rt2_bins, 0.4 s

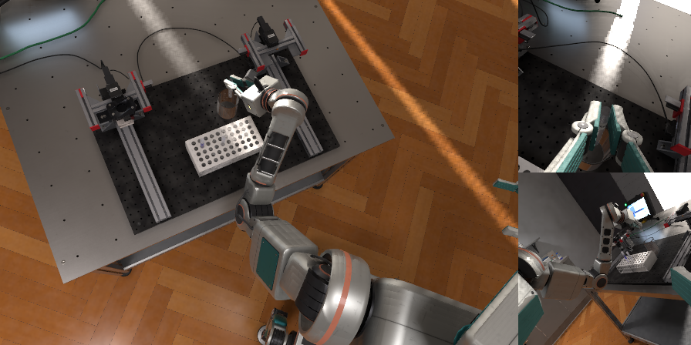R 428 -106 351, -7 99 -7, 92 4 -39, 144. L 552 674 211, 37 68 -63, 88 -47 1, 12. Camera -19 539 1300, 30 -3 -95, 33 -93 13

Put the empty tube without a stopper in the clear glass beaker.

0 128 128 128 128 128 128 0 128 128 74 128 128 128 238
